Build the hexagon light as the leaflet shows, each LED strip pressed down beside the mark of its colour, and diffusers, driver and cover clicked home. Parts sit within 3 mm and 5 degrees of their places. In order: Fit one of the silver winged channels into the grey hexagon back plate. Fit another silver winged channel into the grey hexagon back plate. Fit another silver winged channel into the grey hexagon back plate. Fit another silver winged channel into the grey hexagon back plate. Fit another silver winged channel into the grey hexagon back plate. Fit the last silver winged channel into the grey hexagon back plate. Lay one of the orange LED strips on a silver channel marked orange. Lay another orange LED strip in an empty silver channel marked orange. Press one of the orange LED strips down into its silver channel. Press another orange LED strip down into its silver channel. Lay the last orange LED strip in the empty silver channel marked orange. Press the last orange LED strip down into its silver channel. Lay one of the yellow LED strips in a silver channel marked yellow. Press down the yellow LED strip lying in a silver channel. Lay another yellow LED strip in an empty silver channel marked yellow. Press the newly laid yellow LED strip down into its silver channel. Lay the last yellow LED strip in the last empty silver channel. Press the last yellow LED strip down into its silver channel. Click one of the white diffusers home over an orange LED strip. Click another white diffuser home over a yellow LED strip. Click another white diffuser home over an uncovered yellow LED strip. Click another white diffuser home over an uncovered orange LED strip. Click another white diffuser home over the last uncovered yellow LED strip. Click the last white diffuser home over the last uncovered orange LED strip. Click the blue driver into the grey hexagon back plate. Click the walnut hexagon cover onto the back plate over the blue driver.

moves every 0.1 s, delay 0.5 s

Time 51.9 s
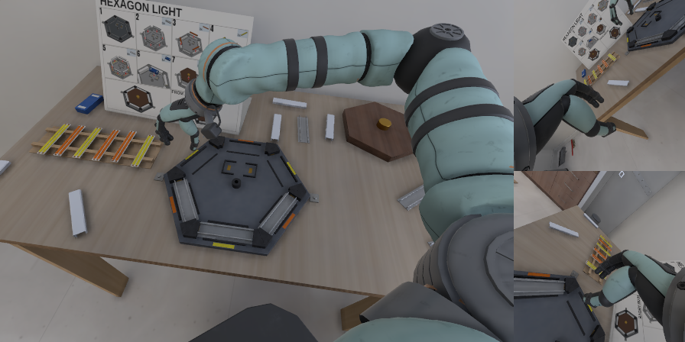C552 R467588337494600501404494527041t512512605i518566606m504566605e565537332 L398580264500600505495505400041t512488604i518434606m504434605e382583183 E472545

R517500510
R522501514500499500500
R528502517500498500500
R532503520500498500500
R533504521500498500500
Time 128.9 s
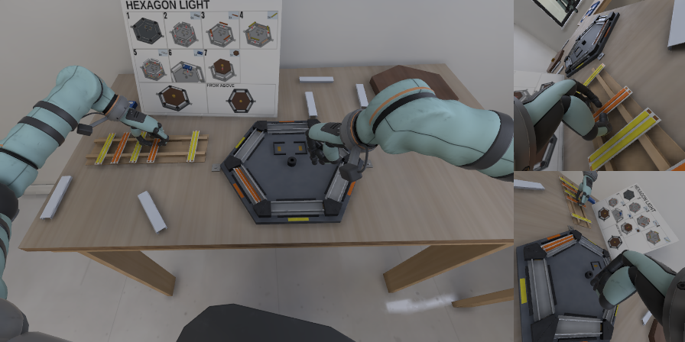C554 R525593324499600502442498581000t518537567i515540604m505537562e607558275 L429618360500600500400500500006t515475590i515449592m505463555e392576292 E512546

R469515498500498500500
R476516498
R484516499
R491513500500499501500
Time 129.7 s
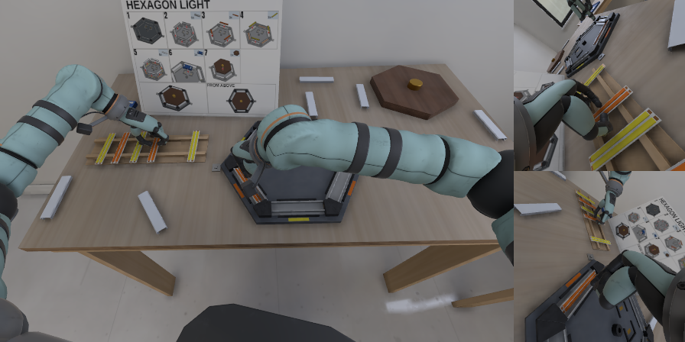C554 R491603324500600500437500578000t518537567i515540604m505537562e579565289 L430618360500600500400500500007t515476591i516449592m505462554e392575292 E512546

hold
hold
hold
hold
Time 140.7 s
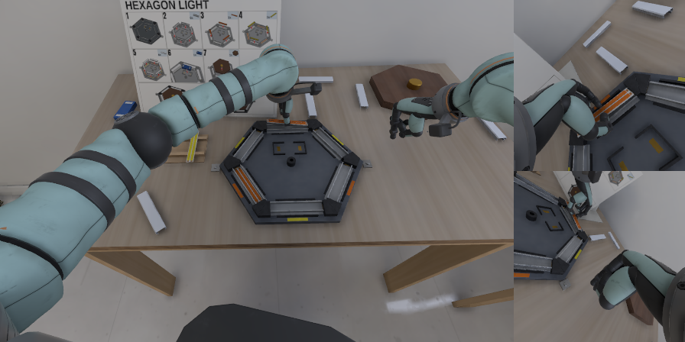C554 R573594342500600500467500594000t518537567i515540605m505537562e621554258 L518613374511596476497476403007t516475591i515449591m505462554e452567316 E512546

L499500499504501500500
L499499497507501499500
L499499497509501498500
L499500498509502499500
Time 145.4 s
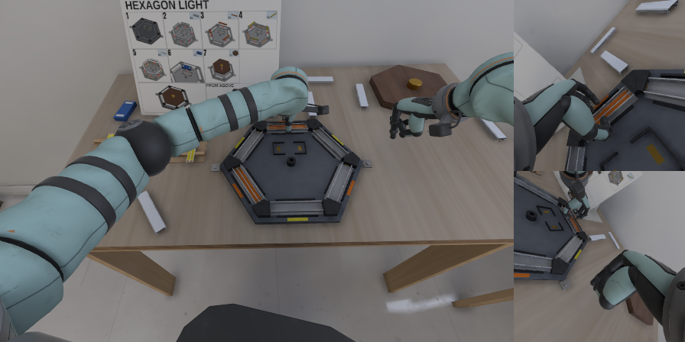C554 R573594342500600500467500594000t518537567i515540605m505537562e621553258 L518616374503600497500497400016t514481590i514441592m505463562e451571315 E512546

R481500510 L465481494500513500500
R481499510500502500500 L462486494500515500500
R482499510 L461489494500515500500
R482500509501501500500 L462492494500515500500
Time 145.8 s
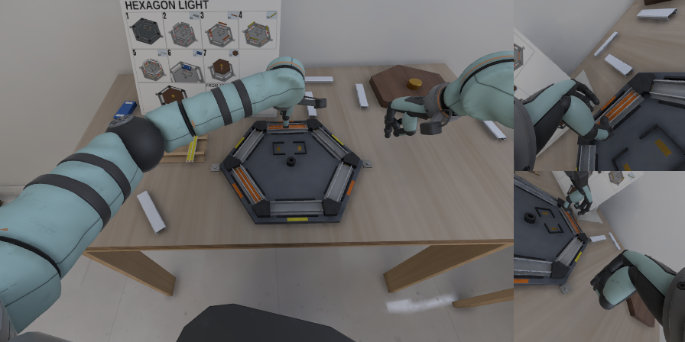C554 R570595343500600499468501595000t518537567i515540605m505537562e620554261 L516610374503600497496498400016t514481590i514441592m505463562e447568316 E512546

R482500509501502500500 L461494494500515500500
R481500508 L461495495500515500500
R481499508500502500500 L461496495499515500500
R482498509501502500500 L461498495499515500500
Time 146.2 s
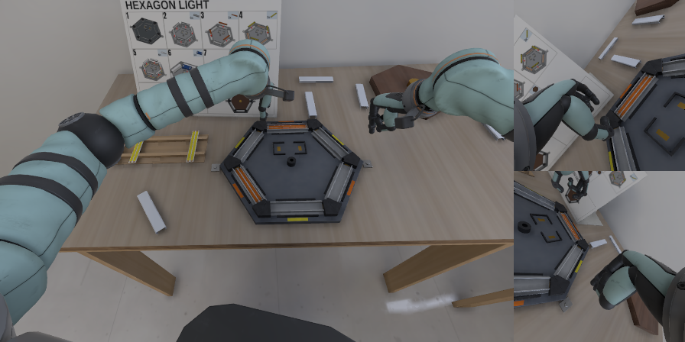C554 R563595348500600499470501596000t518537567i515540605m505537562e615555267 L502602372503600498477499403016t514481590i514441592m505463562e429567315 E512546

R482499509501502500500 L462498495500515500500
R482500508 L463498495500515500500
R482501508501501500500 L464499494500514500500
R482501509501502500500 L463499494500514500500
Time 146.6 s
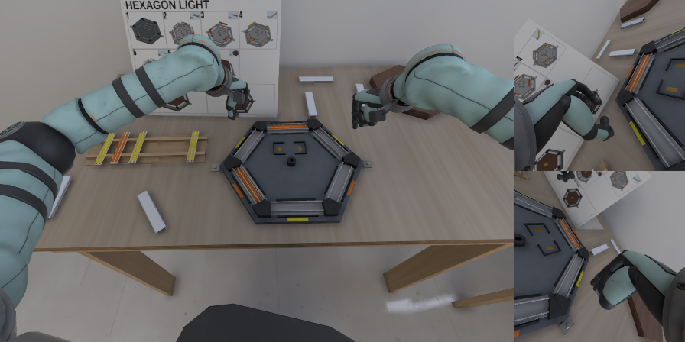C554 R555596353500600500472500596000t518537567i515540605m505537562e609556274 L485599370502600498455500411016t514481590i514441592m505463562e411566310 E512546

R482501509 L463499494500515500500
R482501508500502500500 L463500494500515501500
R482501508500502500500 L463501494500515501500
R482501508501502500500 L464501494500515500500
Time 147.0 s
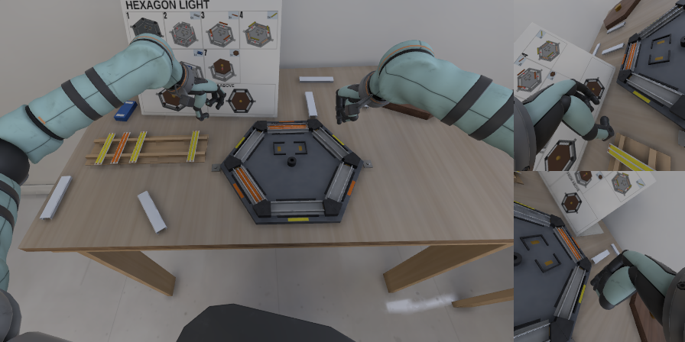C554 R547596357500600500475500597000t518537567i515540605m505537562e602557279 L468599368502600498435499424016t514481590i514441592m505463562e398564302 E512546

R483502509 L464502493500515500500
R483503510501501500500 L464503492501515501500
R483504509501502500500 L464503493501515501500
R484506508 L463504494500514501500
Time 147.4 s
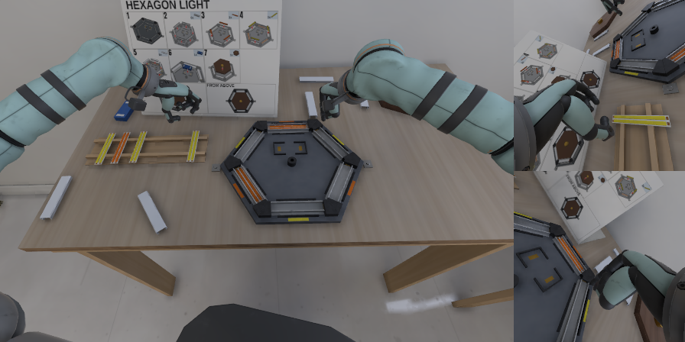C554 R538597362500600500478500598000t518537567i515540605m505537562e594557284 L451599366501600498420500440016t514481590i514441592m505463562e389562295 E512546

R484508507500501500500 L463506494500514501500
R485509507501502500500 L464508493500515501500
R487509506 L467510493500514501500
R490510504501501500500 L470512494500512501500
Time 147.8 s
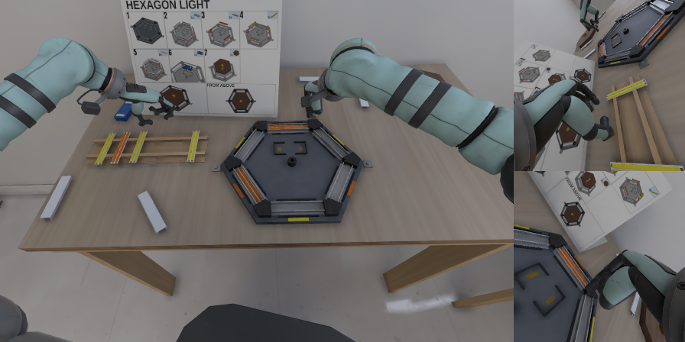C554 R530599367500600500480500598000t518537567i515540605m505537562e585558288 L435601364501600499408501460016t514481590i514441592m505463562e384562289 E512546

R493509503 L476513495500510501500
R496509502 L483513495500508501500
R498507500 L489512496500505501500
R499505499 L494511497500503501500
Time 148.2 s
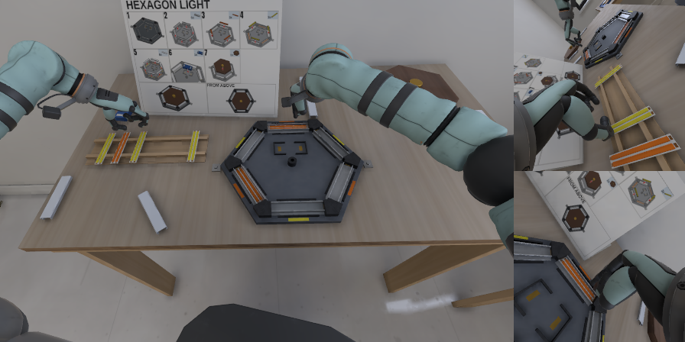C554 R523603371500600500483500599000t518537567i515540605m505537562e576559291 L418604361501600500402501482016t514481590i514441592m505463562e383563288 E512546

R500503499 L498508498
R500502498 L499505499
R501501498 L500502499
L501500499
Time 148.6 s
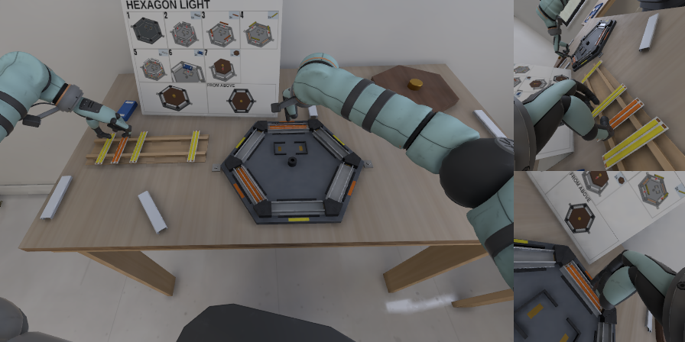C554 R519608373500600501484499599000t518537567i515540605m505537562e570562292 L407610360501600500400501498016t514481590i514441592m505463562e385565289 E512546

hold
hold
L501498498
hold
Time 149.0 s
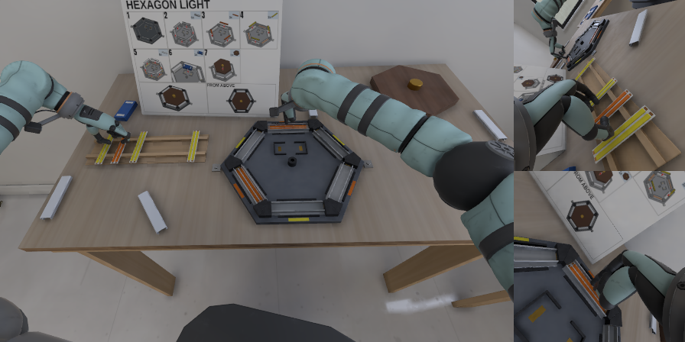C554 R519611373500600501484499599000t518537567i515540605m505537562e569563292 L405615359501600500400501501016t514481590i514441592m505463562e386567290 E512546

R502499498
R503498497
hold
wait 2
R501500499
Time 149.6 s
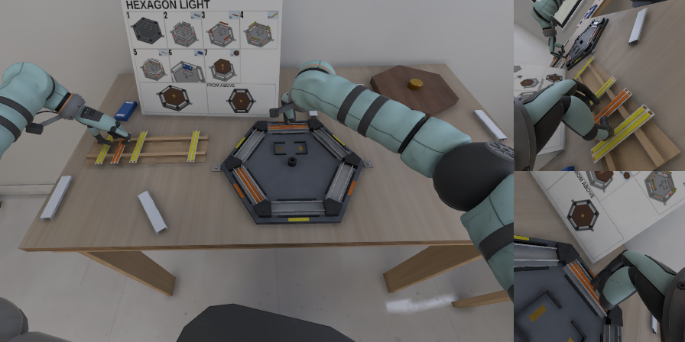C554 R519611373500600501484499599000t518537567i515540605m505537562e569563292 L405615359500600500400500501016t514481590i514441592m505463562e386567290 E512546

R502502499
R502502498
R502502498
R501502499
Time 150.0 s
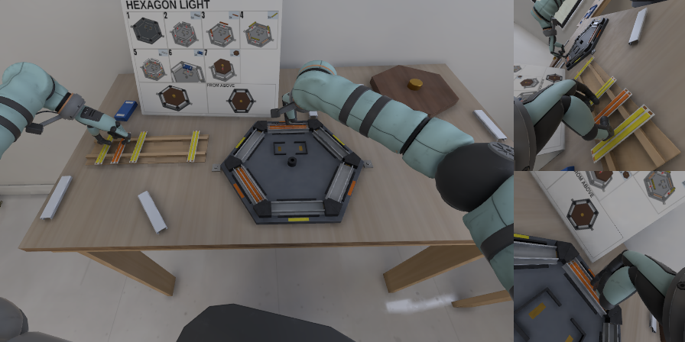C554 R519611373500600501484499599000t518537567i515540605m505537562e570563291 L405615359500600500400500501016t514481590i514441592m505463562e386567290 E512546

R500501498
R500500498
R501500498
R501500498
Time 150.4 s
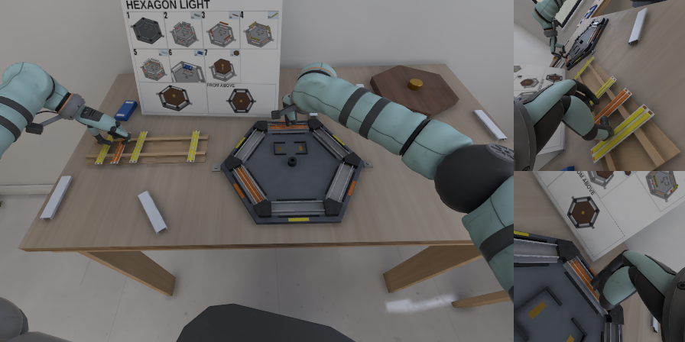C554 R520612373500600501484499599000t518537567i515540605m505537562e570564291 L405615359500600500400500501016t514481590i514441592m505463562e386567290 E512546

R501501498
R501502498
R501502498
hold
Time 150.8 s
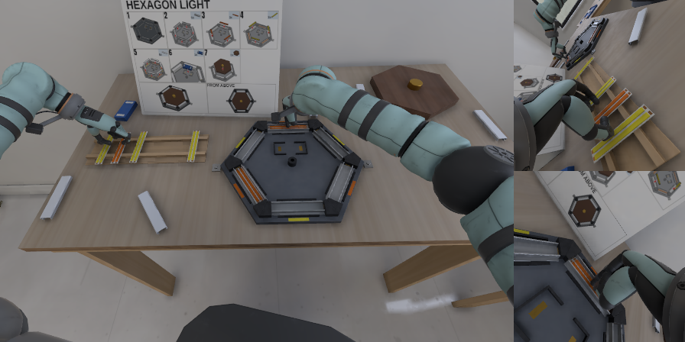C554 R520613373500600501484499599000t518537567i515540605m505537562e570564291 L405615359500600500400500501016t514481590i514441592m505463562e386567290 E512546

R501503498
R501499499
hold
hold
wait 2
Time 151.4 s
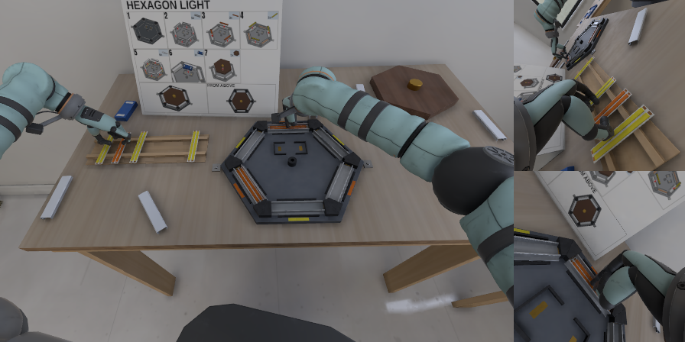C554 R520614373500600501484499599000t518537567i514540605m505537562e570565291 L405615360500600500400500501016t514481590i514441592m505463562e386567290 E512546

hold
R501499498 L501499499
Ri500501500 L502500499
L502501498
L503502498
Ri499503501 L503502499
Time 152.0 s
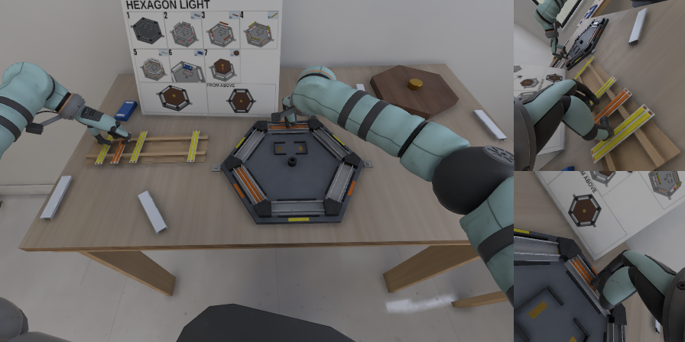C554 R520614373500600501484499599000t518537567i515540604m505537562e570564291 L405615359500600500400500501016t514481590i514441592m505463562e386567290 E512546

L502502499
L501502499
Ri499501500 L501501499
L501500499
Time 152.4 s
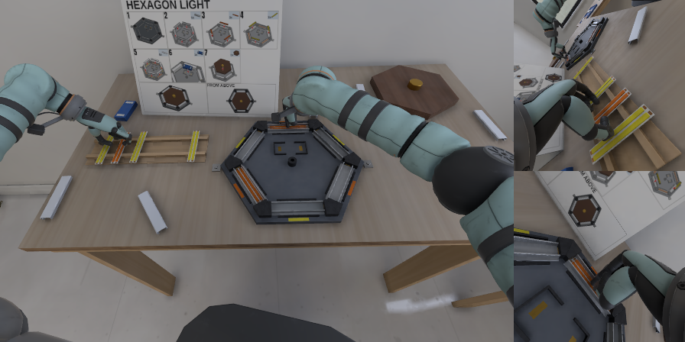C554 R520614373500600501484499599000t518537567i515541604m505537562e570564291 L405616359500600500400500501016t514481590i514441592m505463562e387567290 E512546

hold
Ri499503501 L500499498
Ri500499500
Ri499503501 L501498499
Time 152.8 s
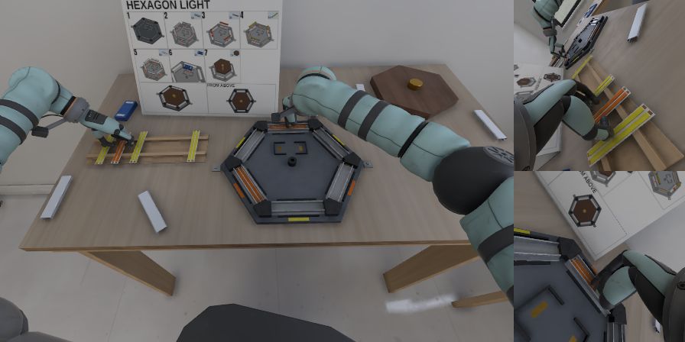C554 R520614373500600501484499599000t518537567i514541605m505537562e570564291 L406618360500600500400500500016t514481590i514441592m505463562e387568290 E512546

Ri500501500
Ri500500499
Ri500501500
Ri500497499
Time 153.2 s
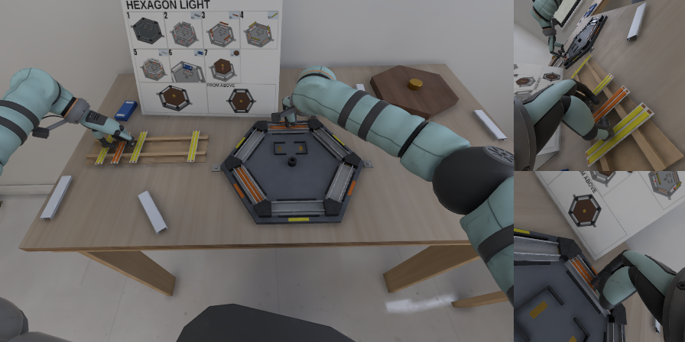C554 R520614373500600501484499599000t518537567i514541605m505537562e570564291 L405619360500600500400500501016t514481590i514441592m505463562e387569290 E512546

Ri501496499 L502498498
Ri501495498 L503498498
Ri500498499
Ri500498499
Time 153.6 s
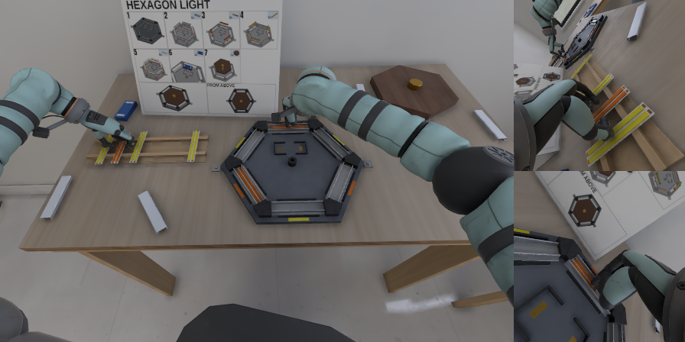C554 R520614373500600501484499599000t518537567i514541604m505537562e570564291 L406619360500600500400500501016t514481590i514441592m505463562e387569290 E512546

Ri499502501
Ri499503502
L499498498
Lt500497500i500503500
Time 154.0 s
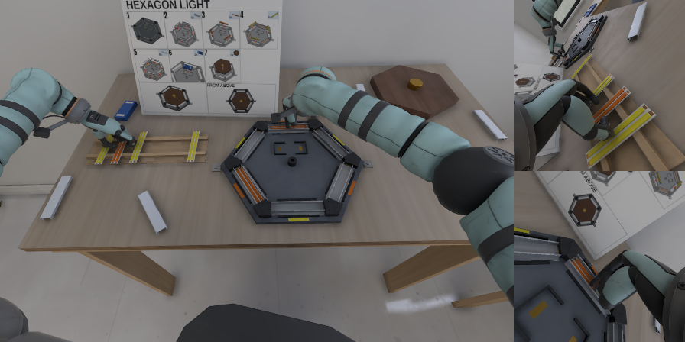C554 R520614373500600501484499599000t518537567i515537603m505537562e570564291 L406619360500600500400500501016t514481590i514441592m505463562e387569290 E512546

Lt501495500i501505500
Ri500502501
Li501505500
Lt500498500i500505500
Li500505500
Ri499503501 Lt500498500i500505500
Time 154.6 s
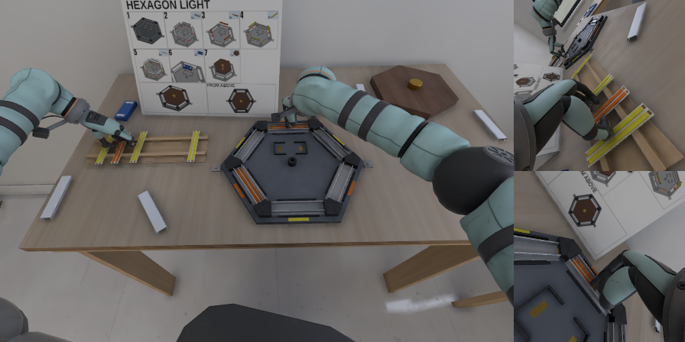C554 R520614373500600501484499599000t518537567i515539604m505537562e570564291 L406619359500600500400500500016t514480590i514441592m505463562e387569290 E512546

Lt500501499i500501499
Lt500498498i500503498m500500499
Lt500497498m500500497
Lt501496499i501504499
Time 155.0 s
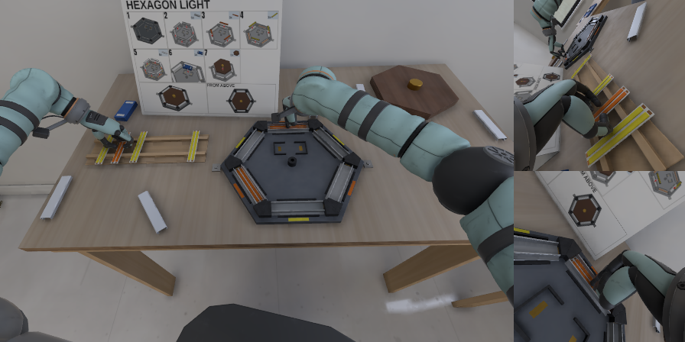C554 R520614373500600501484499599000t518537567i515539604m505537562e570564291 L406619359500600500400500501008t515476590i515447592m505463562e387569290 E512546

Li501504498m500500497
Ri499503501 Lt500497499m500500497
hold
Lm500500497
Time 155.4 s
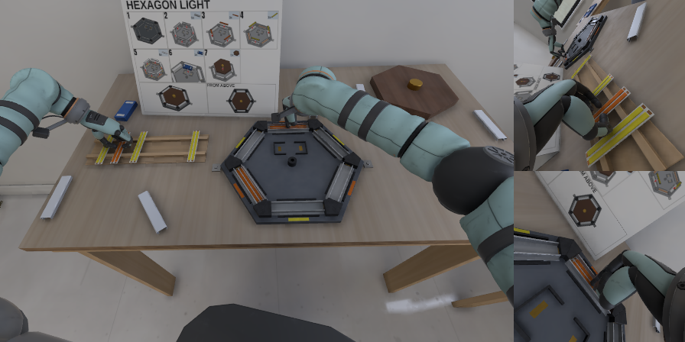C554 R520614373500600501484499599000t518537567i515540604m505537562e570564291 L406619360500600500400500501007t514476590i515450592m505463562e387569290 E512546

R501498499
R501496499 L501495499
R501493498 L502490498
R501489498i500499500 L508485496501501501500
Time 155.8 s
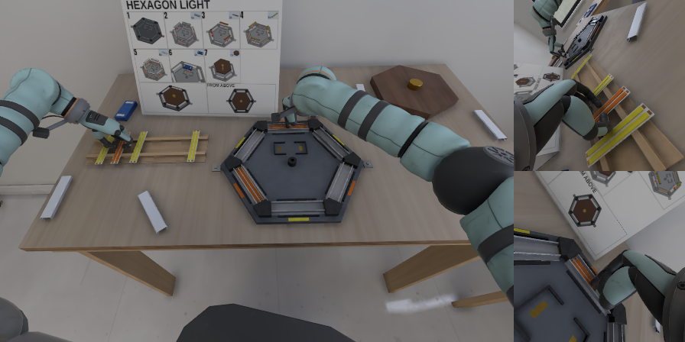C554 R520614373500600501484499599000t518537567i514540604m505537562e570564291 L406619360500600500400500501007t515475591i515449592m505463558e387569290 E512546

R502484497i500498499 L515481494
R505480496 L526480493501502499500
R508477496i500499500 L535482491501504499500
R513478495 L540485490501504499500
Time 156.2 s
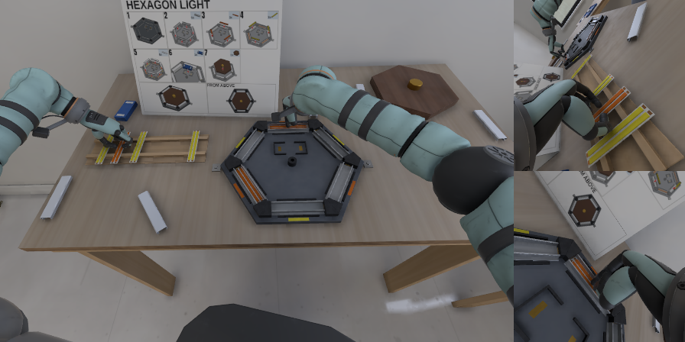C554 R520613373500600501484499599000t518537567i514542605m505537562e570564291 L406618360500600500400500501007t515475591i515449592m505463555e387568290 E512546

R516479494499499500500 L542488489501504499500
R518481492 L543491489501504499500
R521484491500499500500 L543492489501505499500
R523488491500499500500 L544493488501505499500
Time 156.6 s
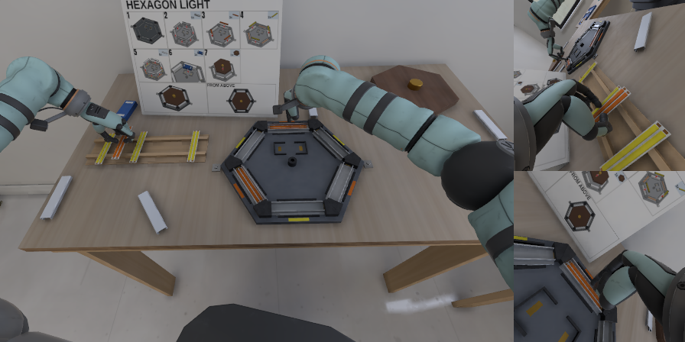C554 R521607373501600501484499599000t518537567i514540604m505537562e572562291 L412611358500600502400499503007t515475591i515449592m505463555e385566288 E512546

R523490491 L543494489501504499500
R524493491499499500500 L542495489501504499500
R525495491499498500500 L543496489501505499500
R525495491 L542497489502505499500
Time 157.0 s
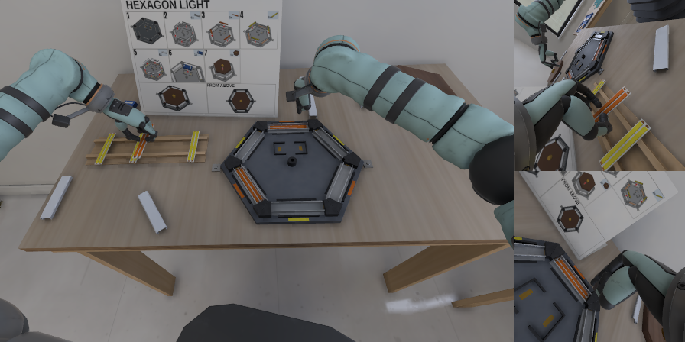C554 R527599370500600500483500599000t518537567i514540605m505537562e580558290 L430607354500600503400499509007t515475591i515449592m505463555e384566288 E512546

R525496491500499500500 L542497490502504499500
R524498490500499500500 L542497489501504499500
R523498489500499501500 L543497489501505499500
R524498489500498500500 L544497490502504500500
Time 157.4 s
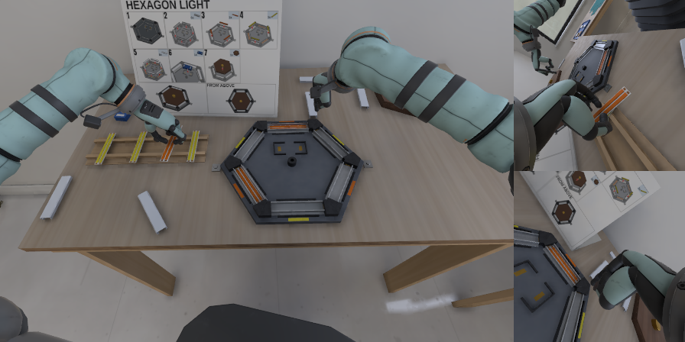C554 R537595367501600500482500598000t518537567i514540605m505537562e589557287 L449605349501600505401500516007t515475591i515449592m505463555e388568292 E512546

R524498489499498500500 L544498490502504500500
R524498489 L543498489501505499500
R524498489500498500500e516497487 L542499489501504499500
R523499488500498500500 L541500490502504499500
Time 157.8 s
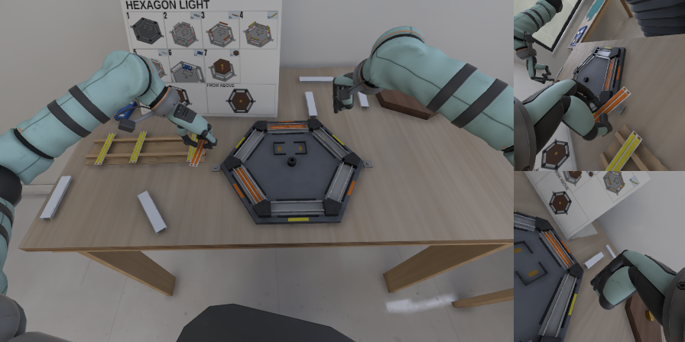C554 R548594363501600501480500598000t518537567i514540605m505537562e598557282 L468604345502600507403500523007t515475591i515449592m505463555e395571297 E512546

R522499487 L541500490502505499500
R522500486500498500500 L541500490501504499500
R522500486 L541500490501504499500
R522499486499498500500 L541501490502504500500
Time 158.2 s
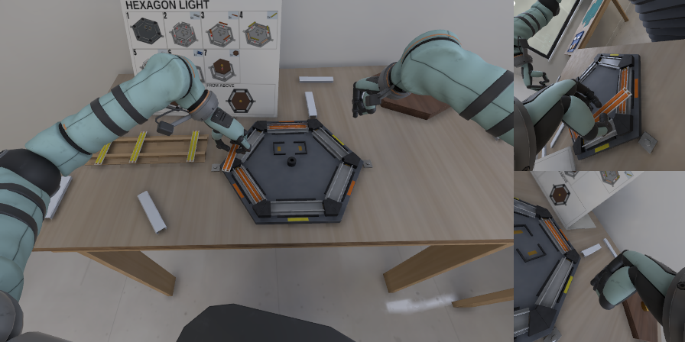C554 R558593359500600500477500597000t518537567i514540605m505537562e606557276 L487604340502600508404500530007t515475591i515449592m505463555e407574305 E512546

R521498485499498500500 L540501490502504500500
R520500484500498500500 L541501489502504499500e538506503
R519500483500498500500 L541502488502504499500t500496498i500503499m500500499
R518500484499498500500 L538502489502504499500
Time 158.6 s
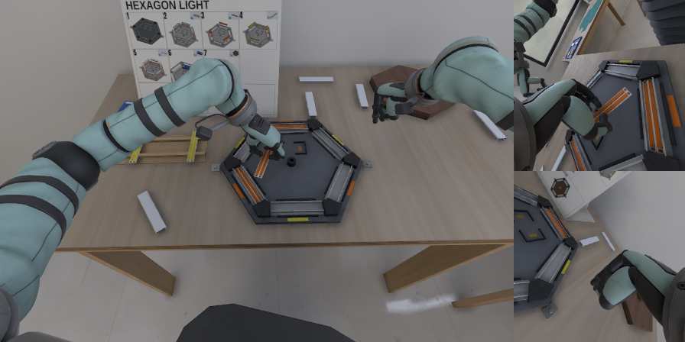C554 R568594353500600501474499597000t518537567i514540605m505537562e614557268 L506605336503599510407500536007t515475591i515449592m505463555e420576310 E512546

R516500485499498500500 L534502491501504499500
R512500487500498500500 L528504493501503499500
R509499489 L522506493502502499500
R507499491 L516507494501502499500
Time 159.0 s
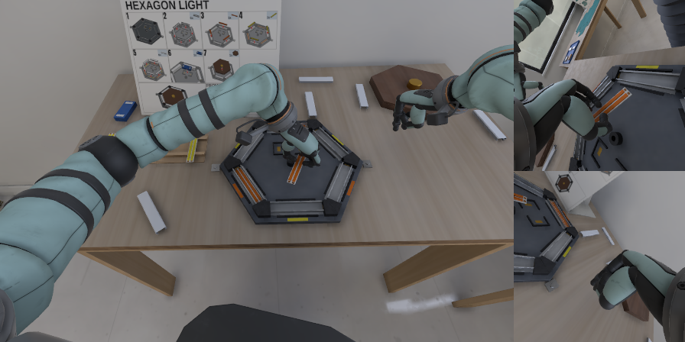C554 R578594347500600500471500596000t518537567i514540605m505537562e620556260 L525606332504599512409499542007t515475591i515449591m505463555e436577313 E512546

R505498493500499500500 L511506496
R503498495 L506505498
R502499496 L502504499501500499500
R501499497 L500502500
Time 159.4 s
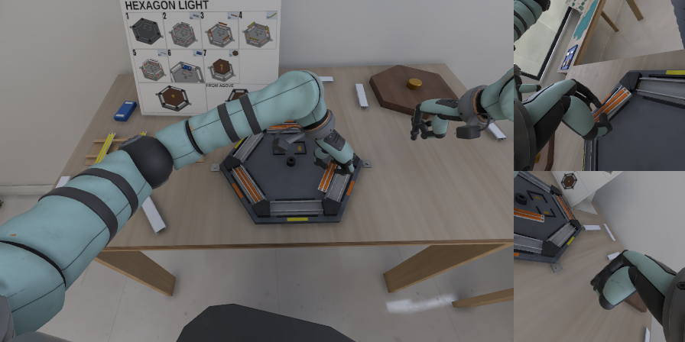C554 R585595341500600500469500595000t518537567i514540605m505537562e624555253 L540608328505599513412498547006t515475591i515449592m506463554e451577313 E512546

L499500500
L499499499
R499498499
hold
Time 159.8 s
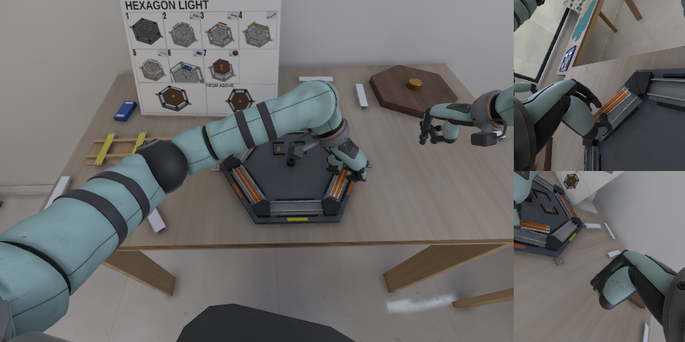C554 R588595338500600500467500595000t518537567i514540605m505537562e626554249 L546611327506599513413498549006t515475591i515449592m506463554e456578311 E512546

hold
hold
hold
R497498500 L497499500
hold
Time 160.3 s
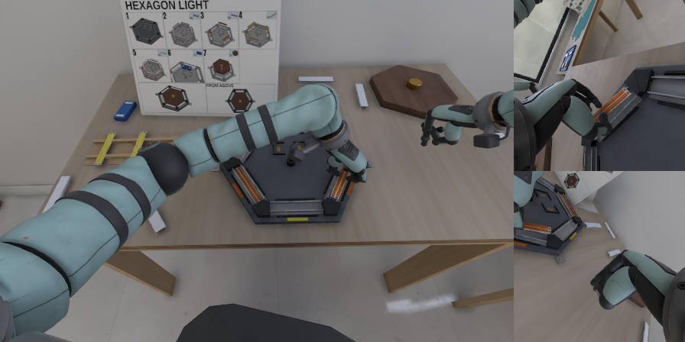C554 R589595337500600500468500595000t518537567i514540605m505537562e627554248 L547612327506599514413499549006t515475591i515449592m506463554e456579311 E512546

hold
L498498499
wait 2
L499500499498501501500
L499501499496502501500
L499500499496502501500
L498500499496502501500
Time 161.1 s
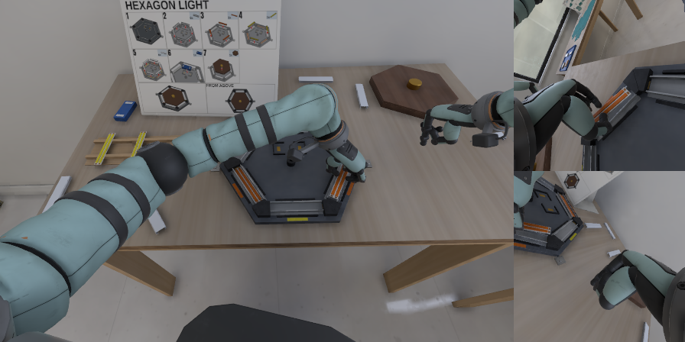C554 R588595337500600500468500595000t518537567i514540605m505537562e626554249 L546612327506599514413499549006t515475591i515449592m506463554e456579311 E512546

L498501499
L498502498499501500500
L498501499500500500500
L499500499
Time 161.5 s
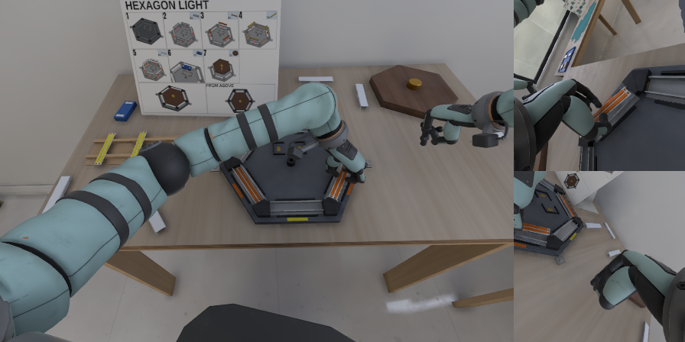C554 R588595337500600500468500595000t518537567i514540605m505537562e626554249 L546613327505599510414500551006t515475591i515449592m506463554e457579311 E512546

L499500499500499500500
L499499499500498500500
L499499500
L499500500
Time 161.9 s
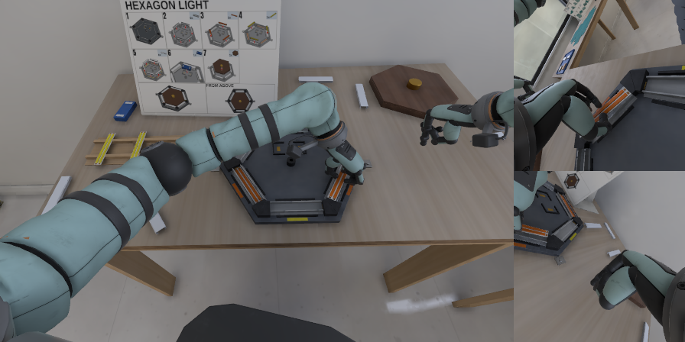C554 R588595337500600500468500595000t518537567i514540605m505537562e626554249 L546615326505600507415501552006t515475590i515449592m506463554e458579310 E512546

L499500499501499499500
L498499499501498499500
L498499499500499500500
hold
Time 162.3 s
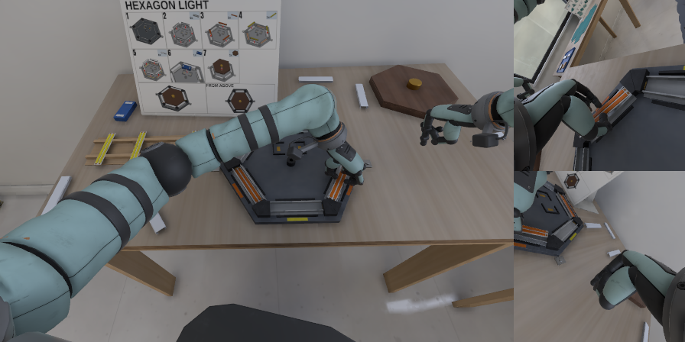C554 R588595337500600500468500595000t518537567i514540605m505537562e626554249 L546615326504600507414500550006t515475590i515449592m506463554e458579310 E512546

L499499499500501500500
L499500499
hold
hold
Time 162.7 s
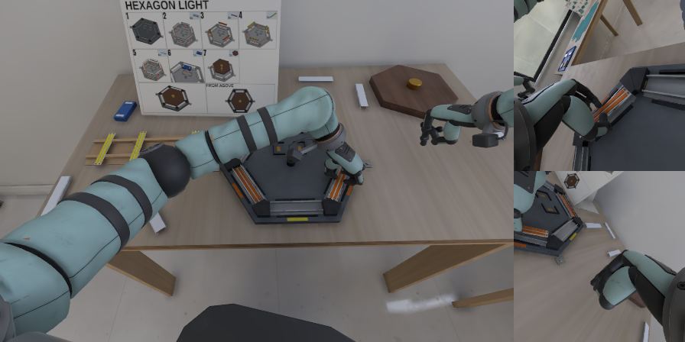C554 R588595337500600500468500595000t518537567i514540605m505537562e626554249 L546615327505600508413500549006t515475590i515449592m506463554e457580310 E512546

L499498498
Lt500498499
Lt500499500i500501500
Lt500501500i500499500
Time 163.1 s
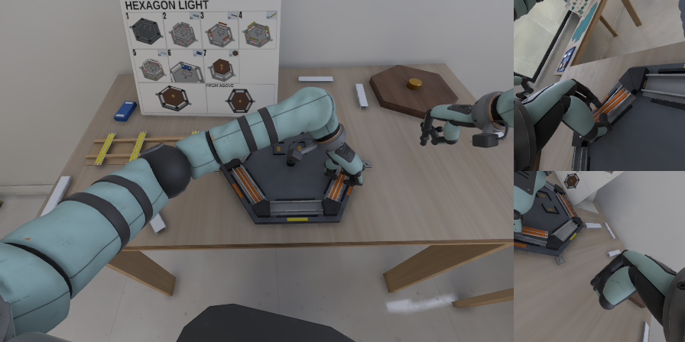C554 R588595337500600500468500595000t518537567i514540605m505537562e626554249 L546616326505600507413500550006t515475590i515449592m506463554e457580310 E512546

Lt500502500i500498500
Lt500503500i500497500
Lt499506501i499492500m500500503
Lt499504500m500500505
Lm500500505
